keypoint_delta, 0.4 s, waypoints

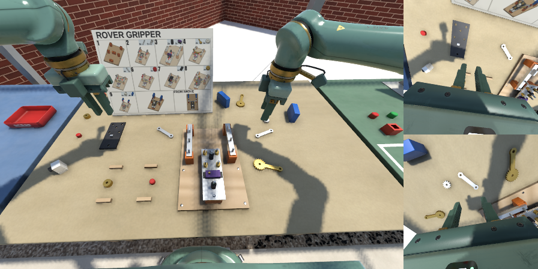R 206 323 354, -1 100 -1, -27 -1 -96, 46. L -280 280 311, 0 100 0, 100 0 3, 21. Base. Camera 431, 0 78 62, 100 0 0

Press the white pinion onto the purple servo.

R549536550477500498523502507 L500500500
